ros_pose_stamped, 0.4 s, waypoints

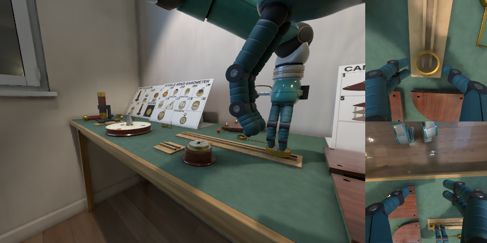R 319 26 133, 0 0 -100, 15 99 0, 63, tips 0 -41 145, 12 39 146, -12 39 147. L 590 28 51, 0 0 -100, 99 -16 0, 62, tips 0 40 146, 12 -39 146, -12 -39 147. Base. Camera 169 51 154, 82 54 -17, 55 -83 0
right_pose: {position: {x: 0.3190, y: 0.0260, z: 0.1330}, orientation: {x: -0.077, y: -0.997, z: 0.000, w: 0.000}}
right_gripper: {position: 0.0626}
right_thumb: {thumb_x: 0.0000, thumb_y: -0.0405, thumb_z: 0.1454}
right_index: {index_x: 0.0115, index_y: 0.0389, index_z: 0.1463}
right_middle: {middle_x: -0.0115, middle_y: 0.0394, middle_z: 0.1466}
left_pose: {position: {x: 0.5901, y: 0.0276, z: 0.0510}, orientation: {x: -0.761, y: -0.648, z: 0.001, w: 0.000}}
left_gripper: {position: 0.0620}
left_thumb: {thumb_x: 0.0000, thumb_y: 0.0402, thumb_z: 0.1456}
left_index: {index_x: 0.0115, index_y: -0.0388, index_z: 0.1464}
left_middle: {middle_x: -0.0115, middle_y: -0.0389, middle_z: 0.1468}
base: {forward: 0.0000, left: 0.0000, turn_left: 0.000}

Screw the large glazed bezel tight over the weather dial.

right_pose: {position: {x: 0.3191, y: 0.0260, z: 0.1330}, orientation: {x: -0.077, y: -0.997, z: 0.000, w: 0.000}}
right_gripper: {position: 0.0634}
right_thumb: {thumb_x: 0.0000, thumb_y: -0.0410, thumb_z: 0.1453}
right_index: {index_x: 0.0115, index_y: 0.0398, index_z: 0.1463}
right_middle: {middle_x: -0.0115, middle_y: 0.0397, middle_z: 0.1466}
left_pose: {position: {x: 0.5934, y: 0.0278, z: 0.0297}, orientation: {x: -0.764, y: -0.645, z: -0.002, w: 0.000}}
left_gripper: {position: 0.0625}
left_thumb: {thumb_x: 0.0000, thumb_y: 0.0399, thumb_z: 0.1456}
left_index: {index_x: 0.0115, index_y: -0.0387, index_z: 0.1464}
left_middle: {middle_x: -0.0115, middle_y: -0.0391, middle_z: 0.1467}
